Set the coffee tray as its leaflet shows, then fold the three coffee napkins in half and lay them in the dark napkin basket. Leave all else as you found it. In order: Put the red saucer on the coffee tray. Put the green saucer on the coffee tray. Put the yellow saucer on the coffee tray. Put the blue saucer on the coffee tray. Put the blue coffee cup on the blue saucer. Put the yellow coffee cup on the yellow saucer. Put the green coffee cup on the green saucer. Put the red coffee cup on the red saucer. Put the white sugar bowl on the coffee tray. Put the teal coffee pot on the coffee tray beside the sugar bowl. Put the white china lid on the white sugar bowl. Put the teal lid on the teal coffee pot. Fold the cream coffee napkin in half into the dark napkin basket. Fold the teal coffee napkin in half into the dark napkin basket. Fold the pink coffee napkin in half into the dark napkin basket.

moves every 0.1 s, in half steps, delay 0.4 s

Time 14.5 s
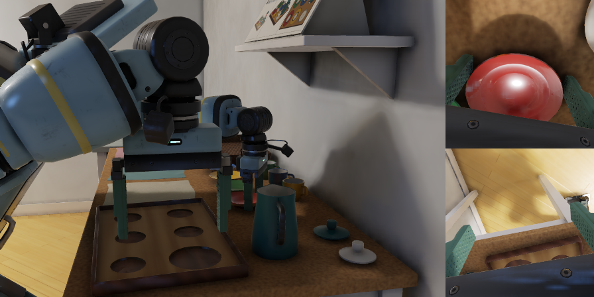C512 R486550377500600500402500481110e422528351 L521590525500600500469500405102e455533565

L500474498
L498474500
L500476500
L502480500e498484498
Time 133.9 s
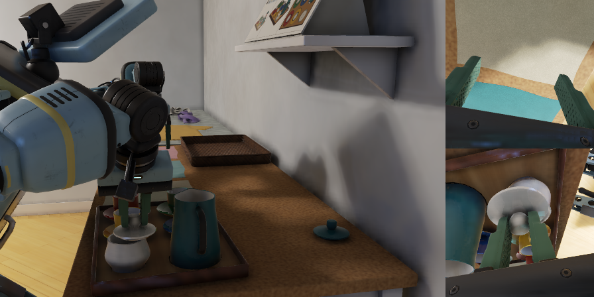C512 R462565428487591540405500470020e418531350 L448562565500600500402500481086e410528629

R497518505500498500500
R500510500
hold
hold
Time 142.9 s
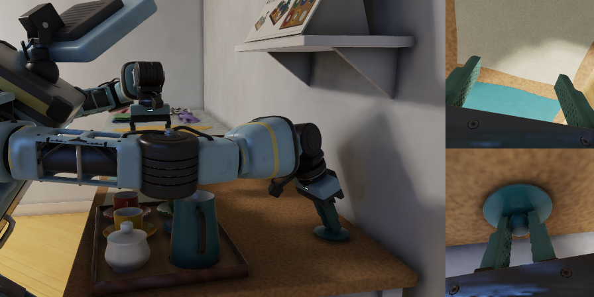C512 R561587476540590515464500593020e479537419 L448562565500600500402500481086e410528629

R444444472500488500500e484470430
R432444466500486502500
R428444465500486502500
R428444465500486502500
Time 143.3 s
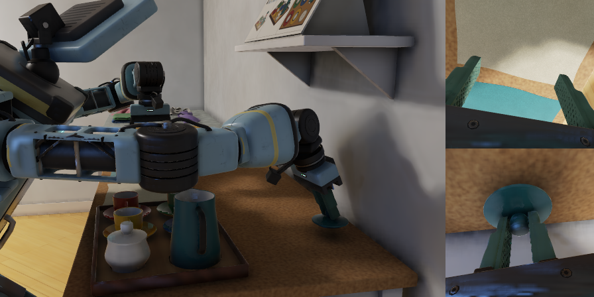C512 R558577475540590516463500593020e478532413 L449562565500600500402500481086e410528629

R426444465500486502500
R426444465500486502500
R427442467500486502500
R427450467500486500500
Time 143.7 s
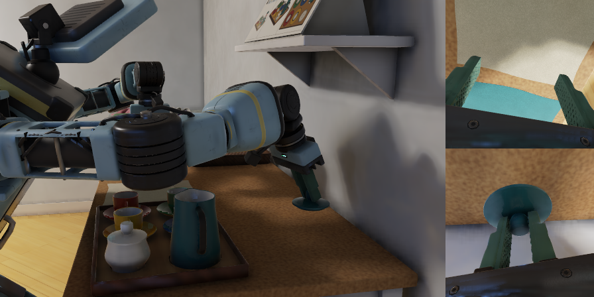C512 R544565468538590520454500589020e473527397 L449562565500600500402500481086e410528629

R425460468500484500500
R427474469500484502500e464492450
R429484471500484502500e461494455
R431494470500484502500e461500457
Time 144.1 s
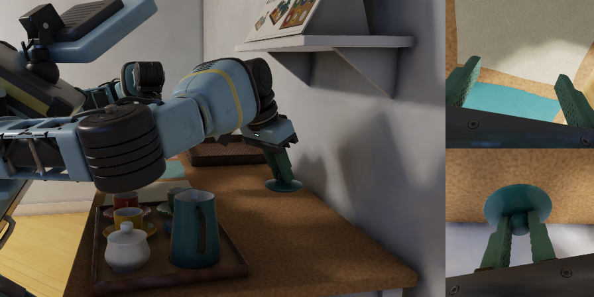C512 R528553461536590524445500583020e466524384 L449562565500600500402500481086e410528629

R433500470498484502500e459504457
R435500470500486500500
R437500471500486500500
R437498471500484502500
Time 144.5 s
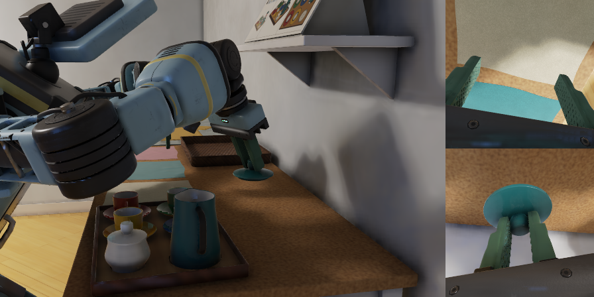C512 R512548454533590528436500576020e457523374 L449562565500600500402500481086e410528629

R440500473500484502500
R451506477500488500500
R464512484500492500500
R482518493
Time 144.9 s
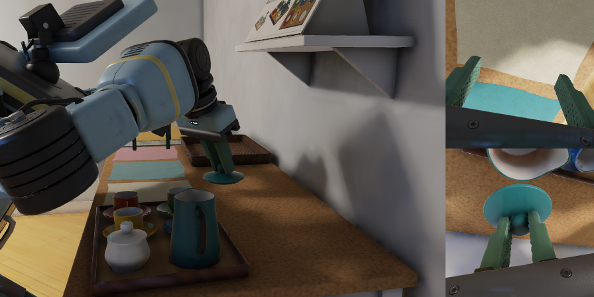C512 R498548447530590531428500569020e447525365 L448562565500600500402500481086e410528629

R494518499
R500512502
hold
hold
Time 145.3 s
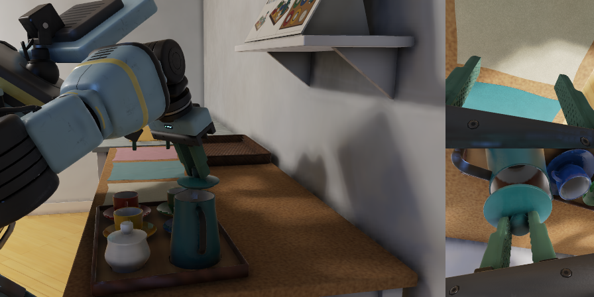C512 R489550443527590533422500563020e441526360 L448562565500600500402500481086e410528629

hold
R500502500
R500506500
R498508500
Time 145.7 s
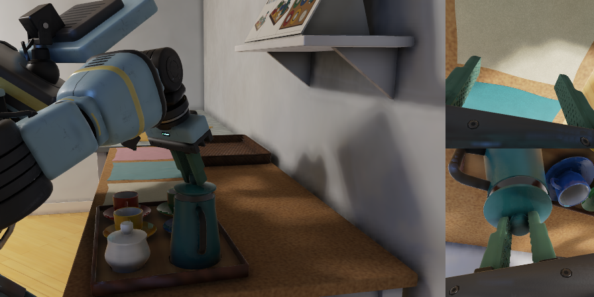C512 R489552443527590533422500563020e441527360 L449562565500600500402500481086e410528629

R498508500
R500510500
R500510500
R498508500
R498508500
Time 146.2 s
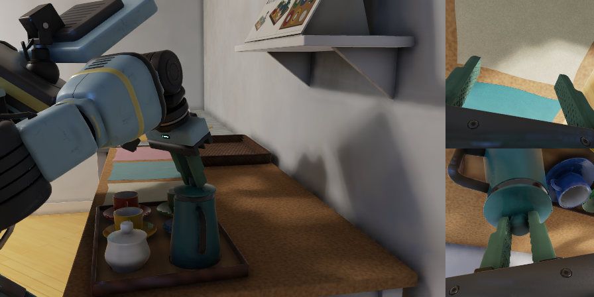C512 R488553443527590533422500563020e440527360 L449562565500600500402500481086e410528629

hold
hold
hold
R500500500500500500530
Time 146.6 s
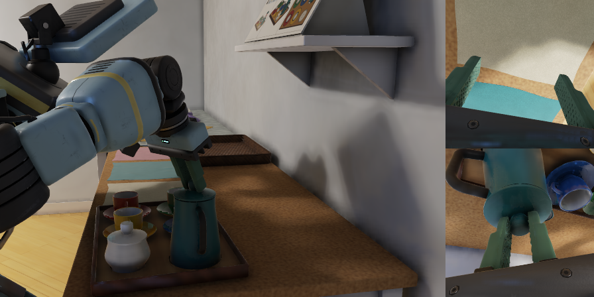C512 R488555443527590533422500563020e440528359 L449562565500600500402500481086e410528629

hold
hold
hold
hold
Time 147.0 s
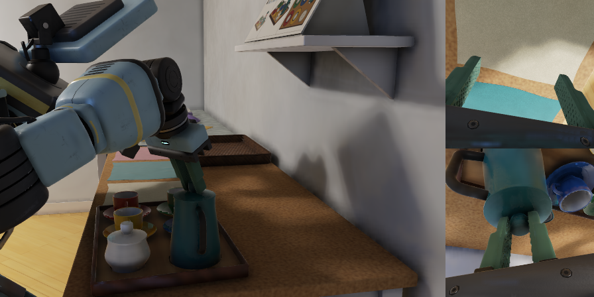C512 R488555443527590533422500563027e440528359 L449562565500600500402500481086e410528629

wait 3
R497486496
R493472493
R490464492498498500500
R489464494496494501500
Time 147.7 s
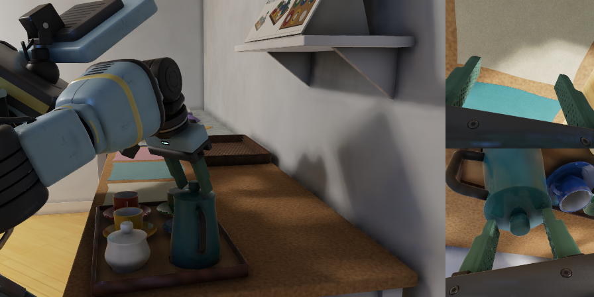C512 R488556443527590533422500563050e440528359 L449562565500600500402500481086e410528629

R489476504494488501500
R489490514491482504500e519484513
R488498521489478504500
R488498521488476502500
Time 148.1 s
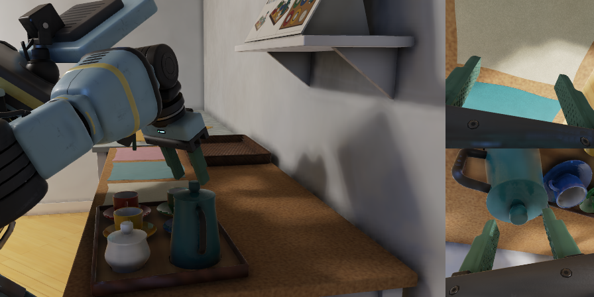C512 R486549442526591533421501561050e440526360 L448562565500600500402500481086e410528629

R488500521488474502500
R489500518486476503500
R489500518487476505500
R487500519489476504500
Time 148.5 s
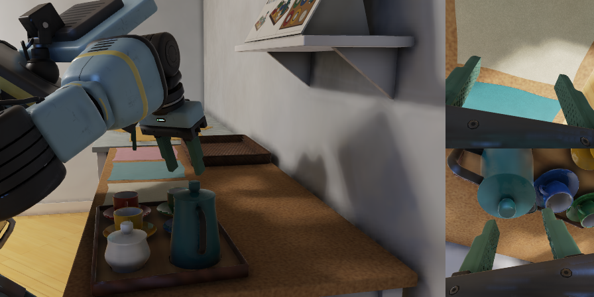C512 R483547446519594529413503548050e445523363 L449562565500600500402500481086e410528629

R487500519488476502500
R488500521488476502500
R488500521487476505500
R488498521487476505500
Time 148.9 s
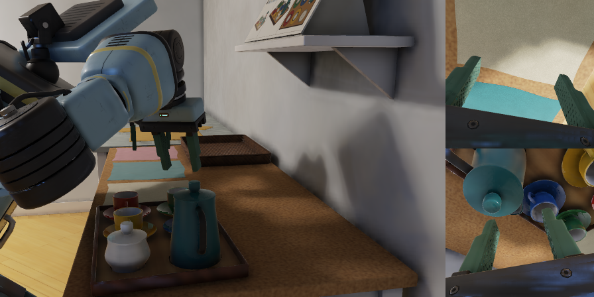C512 R481547450512597523405504531050e452522369 L449562565500600500402500481086e410528629

R488498521488476502500
R490500520488476502500
R489500518488476502500
R489500518489476504500
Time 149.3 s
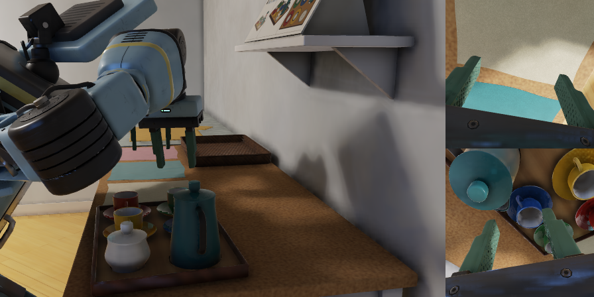C512 R478547454506599515401504513050e458520376 L449562565500600500402500481086e410528629

R489500516489478504500e518484531
R491500516488480502500e513476528
R492498512492484502500e506474519
R496500509494488501500e504484511
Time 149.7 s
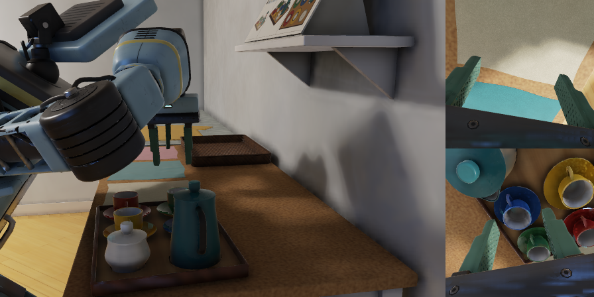C512 R476547458502600507400502494050e463518383 L449562565500600500402500481086e410528629

Re501490506
hold
hold
hold
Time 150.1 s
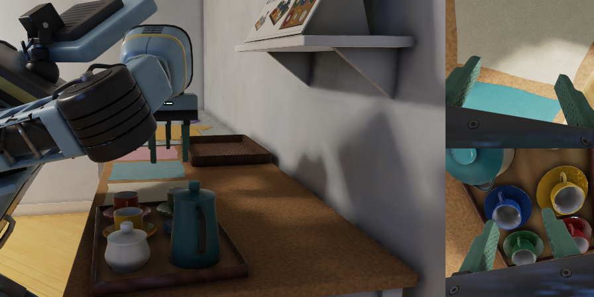C512 R474547461500600500402500482050e465513387 L448562565500600500402500481086e410528629

hold
B500504500
B499510500
B499515500
B500519500
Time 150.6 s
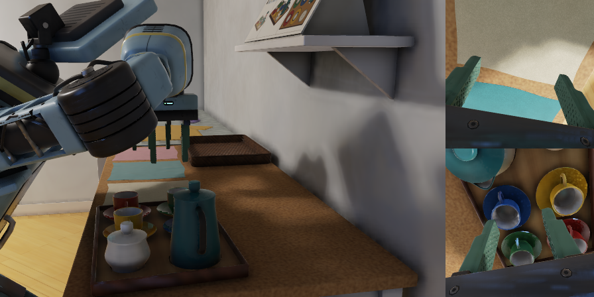C512 R474547461500600500402500481050e465513387 L449562565500600500402500481086e410528629

B500523500
R500500500 B499527500
B499530500
B499533500
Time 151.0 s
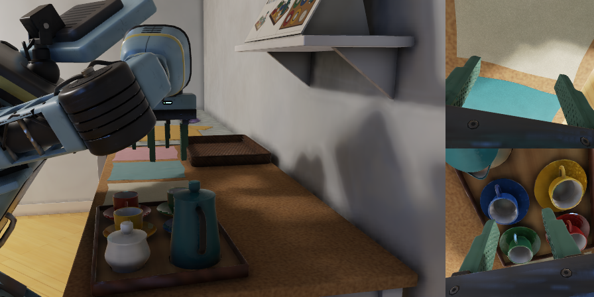C512 R473547467500600500402500481050e464513393 L447562571500600500402500481086e409528635

B500535500
B500536500
B499537500
B499537500
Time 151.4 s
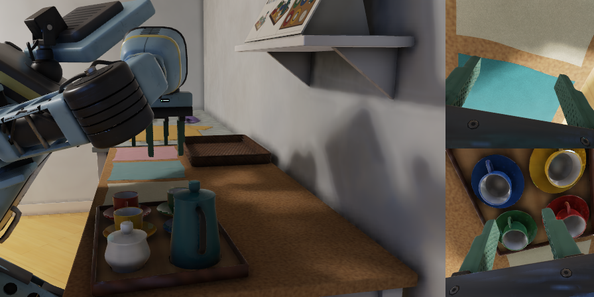C512 R470547479500600500402500481050e461513405 L444562583500600500402500481086e406528647

B499537500
B499535500
B499533500
B500530500
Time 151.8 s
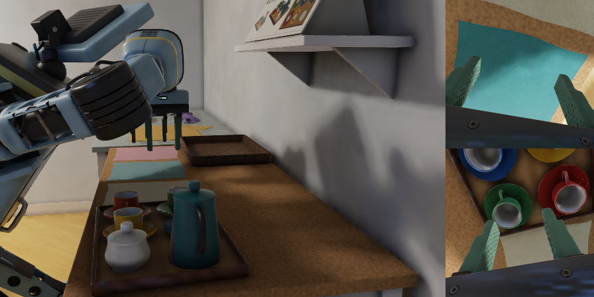C512 R467547495500600500402500481050e458513421 L441562599500600500402500481086e403528663

B500527500
B499523500
B499519500
B500515500
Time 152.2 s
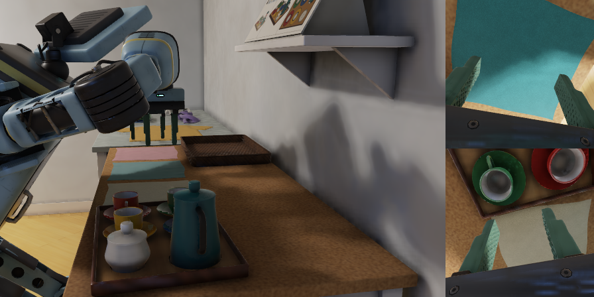C512 R464547508500600500402500481050e455513432 L438562612500600500402500481086e400528674

B500510500
B500505500
hold
hold
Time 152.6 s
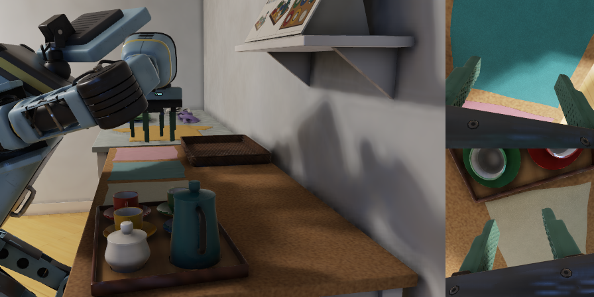C512 R462547518500600500402500481050e453513444 L436562622500600500402500481086e397528686

hold
hold
R500502500500500500503 L500500498500500500497
R496512503 L503504485
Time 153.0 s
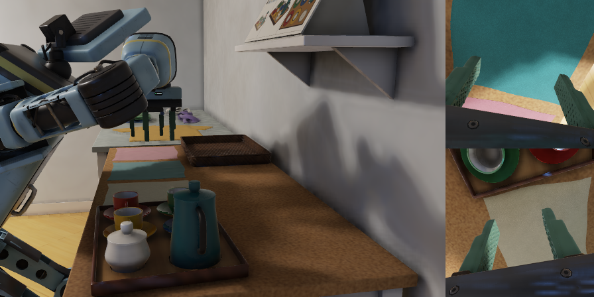C512 R461547519500600500402500481050e452513445 L436562623500600500402500481086e397528687

R493524507500500500495 L506512468500500500496
R490540512 L507520452
R487552517 L508526437500500500496
R483564519 L512530422
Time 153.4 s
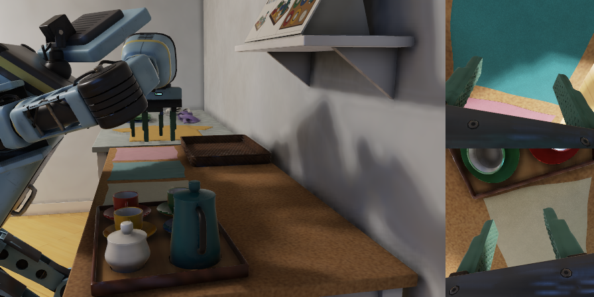C512 R461548519500600500402500481053e453513445 L436562622500600500402500481083e398528686

R481572520 L514532412500500500496
R481576520e512528512 L515532408e573508437
R481574520500500500497e513528514 L517532409500500500496e568506432
R481570520500500500507e513530516 L518532413e562510429
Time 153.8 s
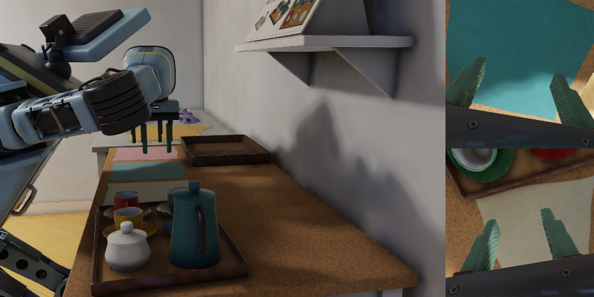C512 R458559522500600500402500481048e455518447 L438567609500600500402500481075e410530679

R485566517e511532514 L515532418498500500496e554512429
R490556512e508528511 L514534426
R495544507e505522503 L513536440500502498496
R496534503 L507538464
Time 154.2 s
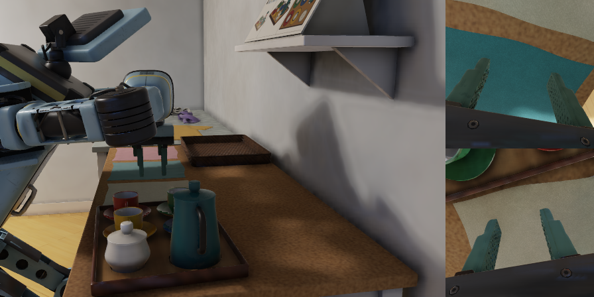C512 R454575527500600500402500481045e458524450 L442574589500600501402500481067e426532663

R498528500 L501538485498500500496
R500524500 L500534498
R500522500 L500528502500500500496
R500520498 L500524500
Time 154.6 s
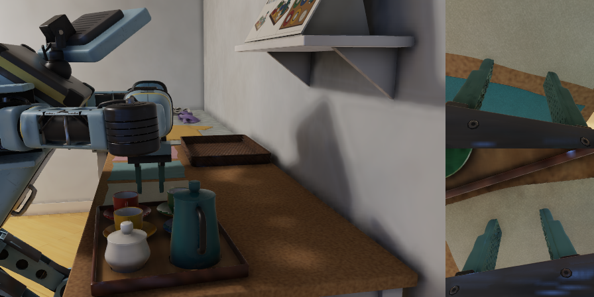C512 R453585528500600500402500481045e459529452 L444582576500600501402500481059e433535652

R500516498 L498522500500500500496
R500510500 L498516500
R500508500 L500512500
R500508500 L500510500
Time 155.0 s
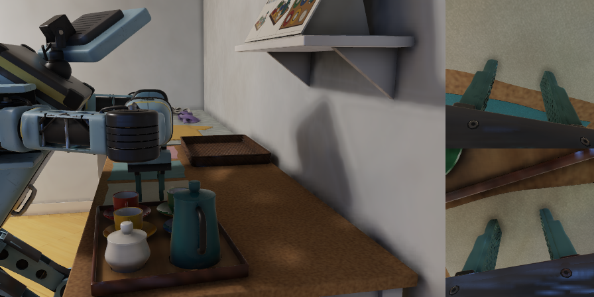C512 R453590528500600500402500481045e459532452 L444589576500600500402500481051e433540652

R500508500 L500508500
L500506500500500500497
hold
hold
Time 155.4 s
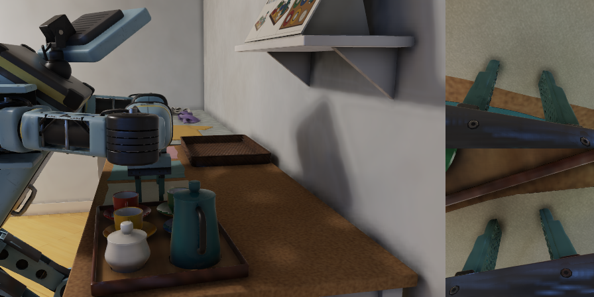C512 R453592528500600500402500481045e459533452 L444591576500600500402500481047e433541652

R500506500500500500492 L500504500500500500493
R500506498500500500490 L500504500500500500490
R500504498500500500490 L500504500500500500493
hold
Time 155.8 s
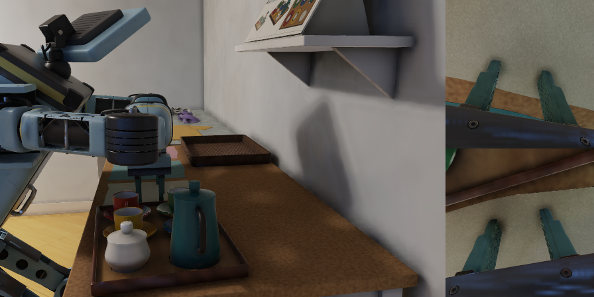C512 R453592528500600500402500481045e459533452 L444591576500600500402500481045e433541652

hold
R502504500500500500492 L500504502500500500494
hold
hold
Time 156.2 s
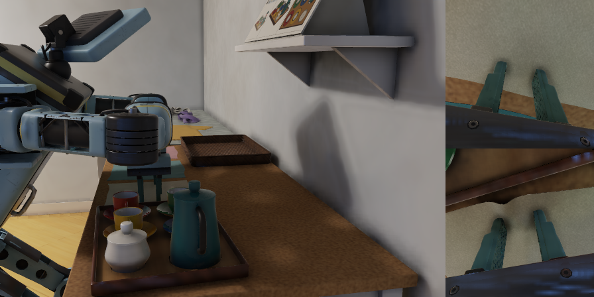C512 R453592528500600500402500481032e459533452 L444591576500600500402500481031e433541652

hold
R500504500500500500493 L500504500500500500493
hold
R500504500500500500494 L502504502500500500493
hold
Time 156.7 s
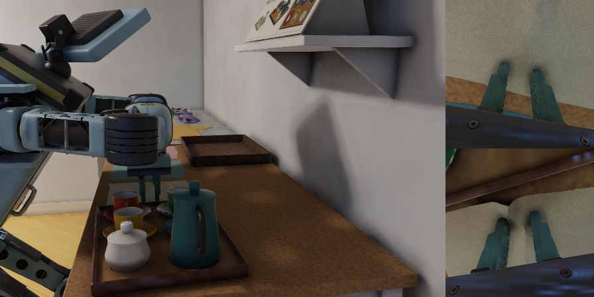C512 R453592528500600500402500481025e459533452 L444591576500600500402500481026e433541652

hold
R502504500500500500495 L500504500500500500496
hold
R500504500500500500495 L500504500500500500495
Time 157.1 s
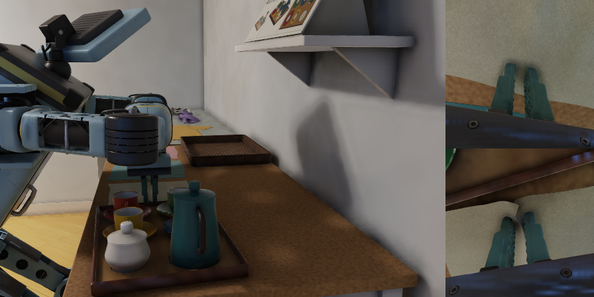C512 R453592528500600500402500481013e459533452 L444591576500600500402500481012e432541652

hold
hold
hold
hold
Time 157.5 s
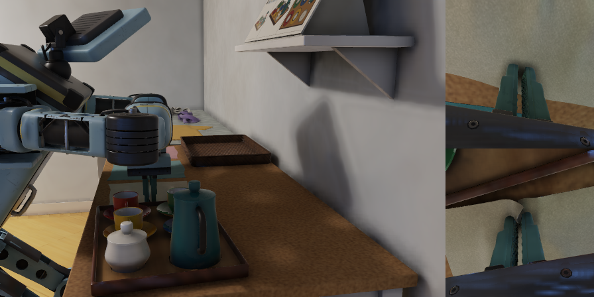C512 R453592528500600500402500481002e459533452 L444591576500600500402500481000e433541652

hold
hold
hold
R500504498500500502500
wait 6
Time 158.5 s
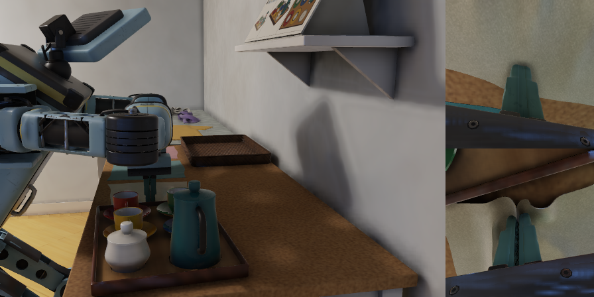C512 R453592528500600500402500481002e459533451 L444591576500600500402500481000e433541652

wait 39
L502496498
L501488494500500500540
L501488494500500500540
L502492498500500500540
L500496500500500500538
hold
L500504498
L500510498
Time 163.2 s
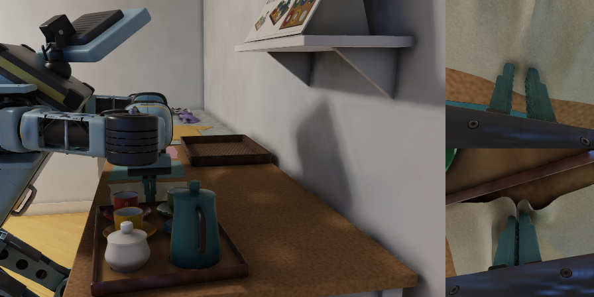C512 R453592528500600500402500481002e459533451 L444590575500600500402500481029e433540651

L500514500
L500514500
L500510500
L500506500
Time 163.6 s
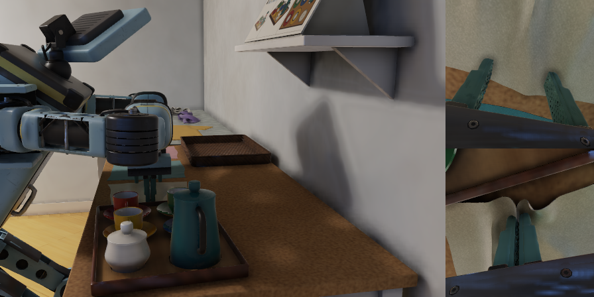C512 R453592528500600500402500481002e459533451 L444590575500600500402500481060e433541651

hold
hold
L500506500500500500490
L500506500500500500490
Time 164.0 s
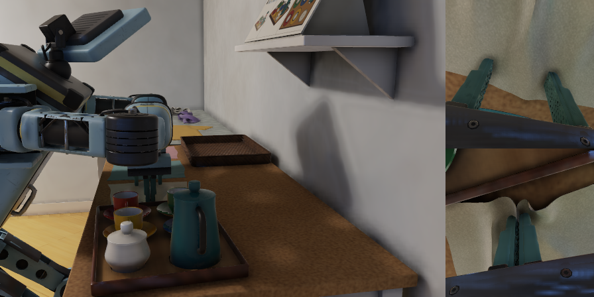C512 R453592528500600500402500481002e459533451 L444591575500600500402500481060e433542651

hold
hold
L500506500500500500494
hold
hold
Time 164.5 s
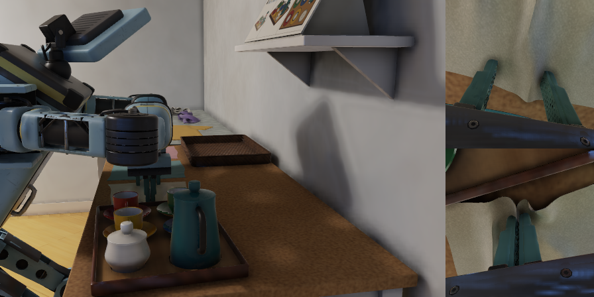C512 R453592528500600500402500481002e459533451 L444591575500600500402500481051e433542651

hold
L502506500500500500490
L502506500500500500490
hold
hold
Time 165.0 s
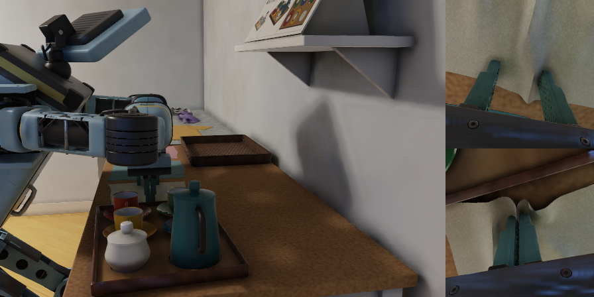C512 R453592528500600500402500481002e459533451 L444591575500600500402500481045e433542651

L500506500500500500494
hold
L500506498
hold
L500506500500500500490
